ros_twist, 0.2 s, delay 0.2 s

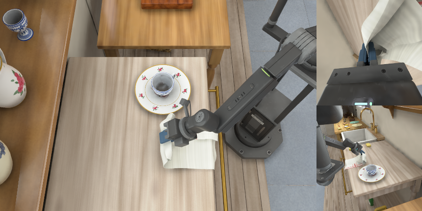R 655 -168 92, 53 -43 -73, -57 46 -68, 3. Camera 862 46 1039, -27 -30 -92, -72 70 -2

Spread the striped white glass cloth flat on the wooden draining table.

twist: {linear: {x: 0.026, y: -0.024, z: -0.047}, angular: {x: 0.00, y: -0.05, z: -0.10}}
gripper: {position: 0.000}
